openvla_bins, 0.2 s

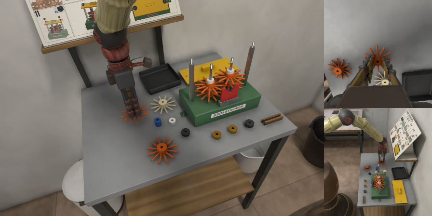R -103 -1 704, 10 70 71, -30 -66 69, 29. Base. Camera 545, -11 -70 -71

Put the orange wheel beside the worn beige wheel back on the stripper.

128 127 128 128 129 127 39 128 128 128
